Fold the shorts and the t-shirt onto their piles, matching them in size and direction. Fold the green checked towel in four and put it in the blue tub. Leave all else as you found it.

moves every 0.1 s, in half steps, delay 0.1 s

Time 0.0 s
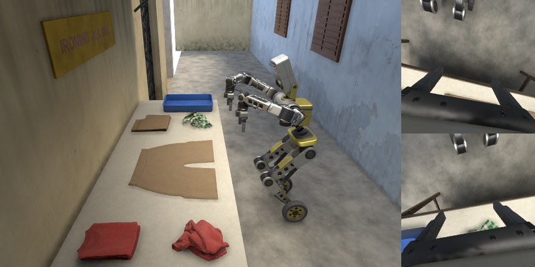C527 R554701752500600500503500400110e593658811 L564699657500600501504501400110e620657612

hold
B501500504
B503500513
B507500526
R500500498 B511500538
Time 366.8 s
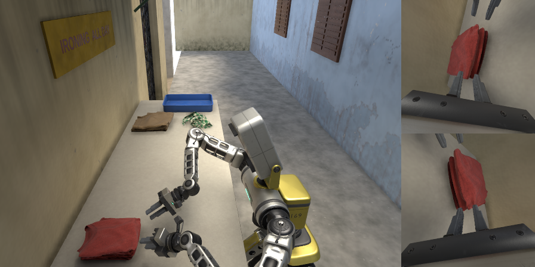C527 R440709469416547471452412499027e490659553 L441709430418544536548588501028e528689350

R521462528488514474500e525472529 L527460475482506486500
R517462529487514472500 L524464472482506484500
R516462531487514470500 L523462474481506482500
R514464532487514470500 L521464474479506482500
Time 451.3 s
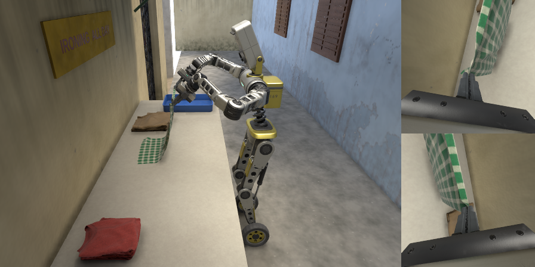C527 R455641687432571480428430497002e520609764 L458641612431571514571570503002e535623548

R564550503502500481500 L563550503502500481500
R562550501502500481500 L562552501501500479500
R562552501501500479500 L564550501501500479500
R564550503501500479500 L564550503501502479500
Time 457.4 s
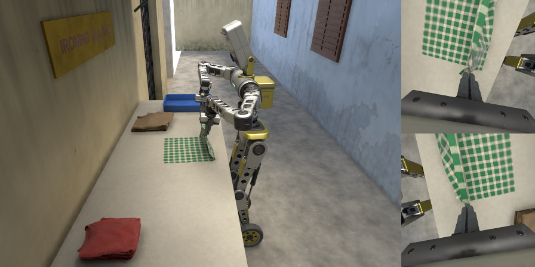C527 R498685684488598482401486491002e504624765 L505685609485598516599514509002e544632535

hold
hold
hold
hold
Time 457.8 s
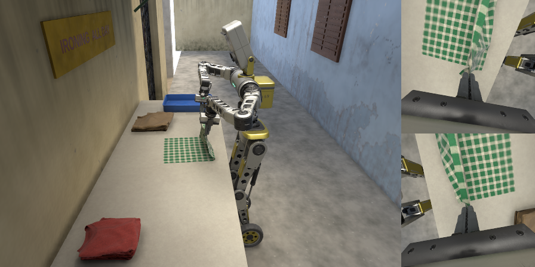C527 R498685684488598482401486491002e504624765 L504685609485598516599514509002e544632535

hold
hold
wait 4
R498498500 L498498500
R492494500 L492494500
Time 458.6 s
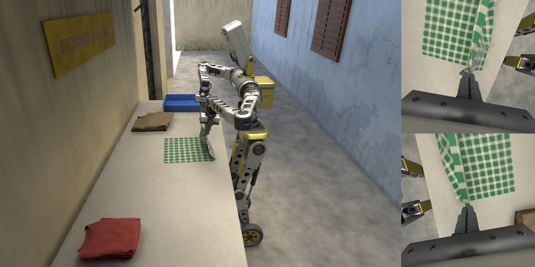C527 R498685684488598482401486491002e504624765 L504685609485598516599514509002e544632535

R481488498 L483488498
R470482497 L470482497
R458478498 L458478498
R448480498 L448480498
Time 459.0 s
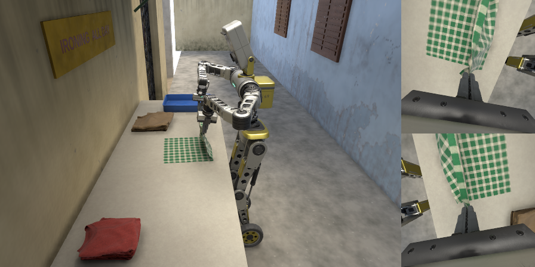C527 R491682683488598482401486491002e504622765 L498682608485598516599514509002e541631536

R442486498 L442486498
R439496496 L439496496
R439506496 L439504496
R442516498 L440514498
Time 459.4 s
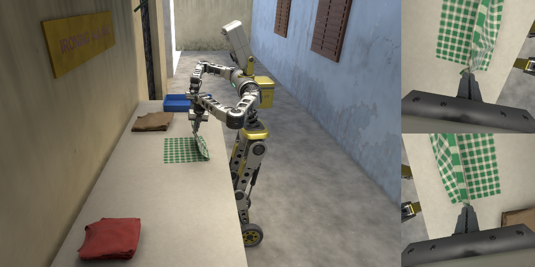C527 R478680682488598482401487491002e502622762 L485680608485598516599513509002e534631540

R442522500 L442524500
R444526499e488504484 L444528499
R446530499 L446530497e475508516
R448532498 L448534496e474504519
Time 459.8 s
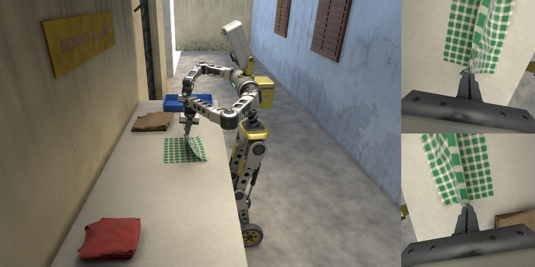C527 R466686682488598482401487491002e499624759 L472686607485598516599513509002e527634544

R450536498 L450536498e474512521
R452540499 L452538499
R454542499 L454540499
R456544498 L456544498
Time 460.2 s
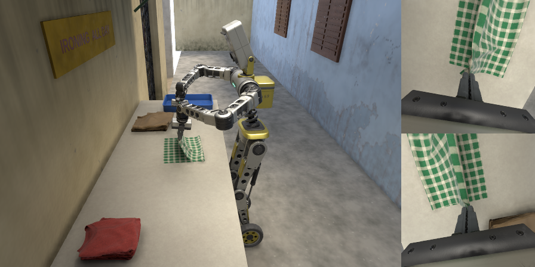C527 R456694682488598482401487491002e496627755 L463694607485598516599514509002e523636547

R458546498 L458546498
R461548499 L461548499
R463548499 L463550499
R465550498 L465550498
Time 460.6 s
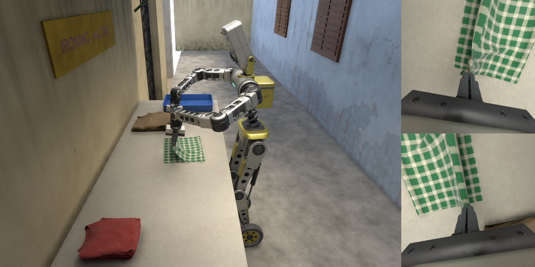C527 R446705681488598482401487491002e493634748 L453706606485598516599514509002e517642554

R465550498 L467550500
R469548501 L471548499
R475544500 L477544497
R483534498 L484534500
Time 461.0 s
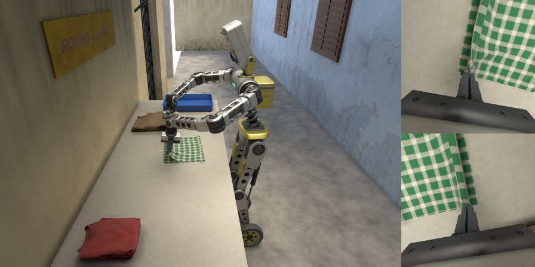C527 R439716681488598482401487491002e492640742 L446716606485598516599514509002e514647560

R487524499 L488524501
L494510499
hold
R500500500 L500500500
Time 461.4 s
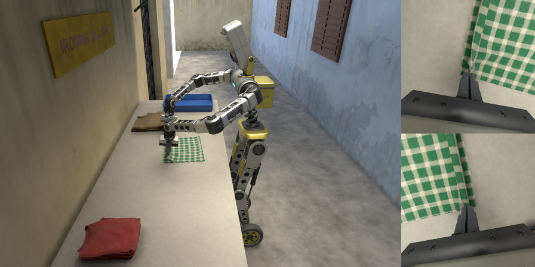C527 R438719681488598482401486491002e491642740 L444719606485598516599514509002e513648561

hold
L500500500
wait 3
R498504500 L498504500
R498508499 L498510500
R496516499500500498500 L496516499500500498500
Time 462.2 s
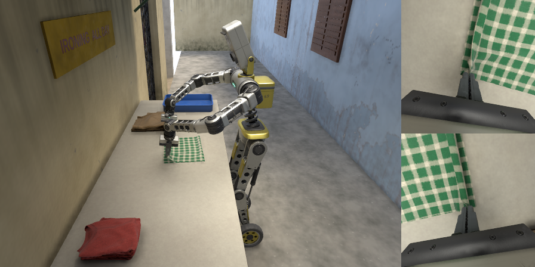C527 R437720681488598482401486491002e491643740 L444720606485598516599514509002e513649562

R494520499 L496520499
R494524499 L494524499501500498500
R494526499500500498500 L492526500
R494524499501500496500 L492524500500500498500
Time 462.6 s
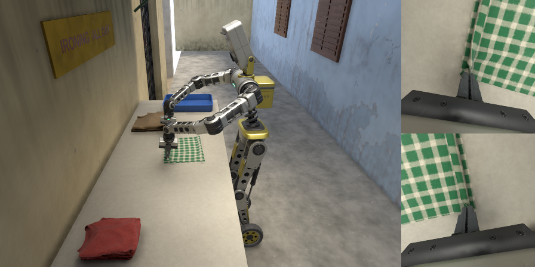C527 R436725681489598481401487491002e491646737 L443725606486598516599512509002e511651565

R494520501 L494520499500500498500
R494516501 L494516499500500498500
R496512501 L496510501500500498500
R498508500 L498506500
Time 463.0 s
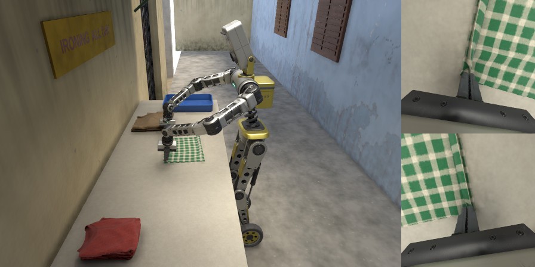C527 R435728681491598482401489491002e491648734 L442729606488598516599511509002e510653568

hold
hold
hold
R502506501500500498514 L500502500500500500514
hold
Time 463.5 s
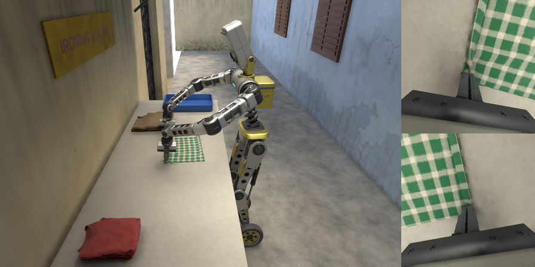C527 R434729681490598481401489491002e491648734 L441729606488598516599511509002e510653568

hold
R500502500
R500500500500500500504 L500498500500500500504
hold
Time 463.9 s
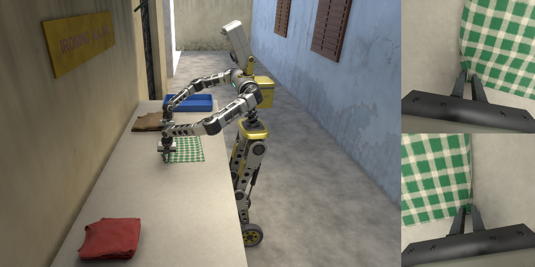C527 R435729681491598481401489491020e491648734 L441730606488598516599511509020e510653568

R500500500500500500504 L500500500500500500504
L500500500
hold
hold
R494500499 L494500499
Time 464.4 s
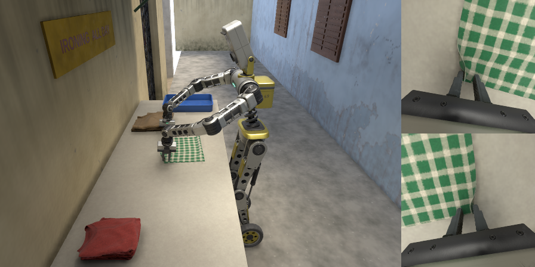C527 R435729681491598481401489491024e491648734 L441729606488598516599511509024e510653568

R487498499 L485498499
R479498499 L478496501
R473496500 L473494500
R473488498 L473488498
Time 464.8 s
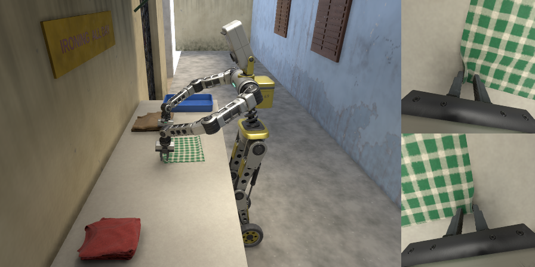C527 R430729681491598481401490491024e490649730 L437729606488598516599511509024e508653572

R475478500 L475480500
R484470500 L485472499
R492466500 L494466499
R498466499 L498466499
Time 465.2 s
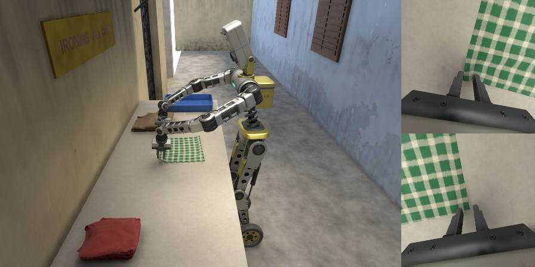C527 R427723681491598481401489491024e489646728 L433723606488598516599511509024e506650574

R500470500 L500472500
R498478500 L500478500
R500484500 L500484500
L500492500
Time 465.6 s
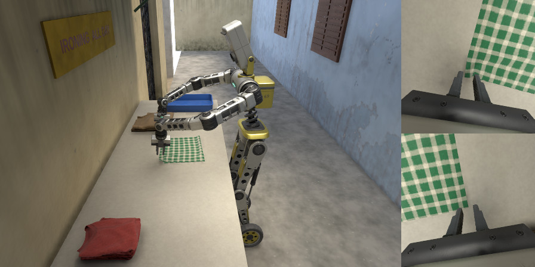C527 R427718681491598481401489491024e489643730 L433718606488598516599511509024e506648572

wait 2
R500500500
R500498500 L500500500
Re499500502 L500498500e498502499
Re497504505 Le499506494
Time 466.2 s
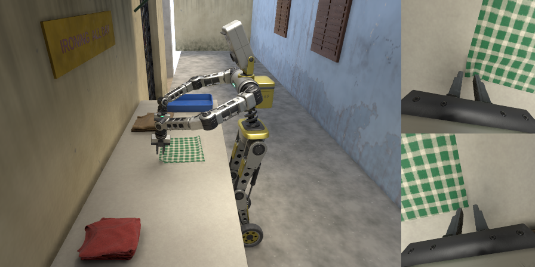C527 R427717681491598481401489491024e489643730 L433717606488598516599511509024e506648572

Re498510507 Le498510492
Re498512507 Le499512494
Re498514507 Le501516494
R500498500e498516507 Le500518492
